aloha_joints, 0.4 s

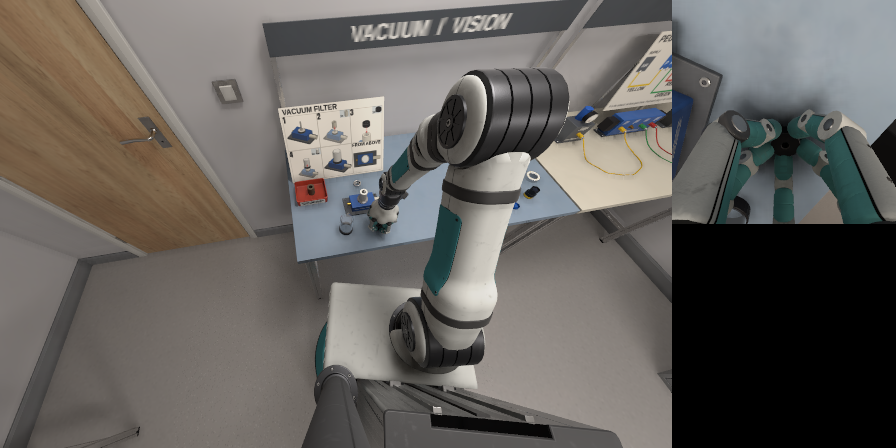R joints -8 27 128 0 24 -160, 457 54 15, 0 0 -100, -98 21 0, 21, tips 0 -18 146, 18 -6 146, 12 16 146, -11 15 146, -16 -5 146. Torso joints 706. Camera 9 192 785, 50 4 -87, 8 -100 0
[-0.134, 0.475, 2.238, 0.000, 0.426, -2.791, 0.13, 0.000, -0.018, 0.146, 0.018, -0.006, 0.146, 0.012, 0.016, 0.146, -0.011, 0.015, 0.146, -0.016, -0.005, 0.146, 0.706]

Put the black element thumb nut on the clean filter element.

[-0.136, 0.363, 2.247, -0.001, 0.529, -2.788, 0.04, 0.000, -0.006, 0.140, 0.001, -0.001, 0.137, 0.000, 0.001, 0.136, -0.001, 0.001, 0.136, 0.001, 0.000, 0.136, 0.706]
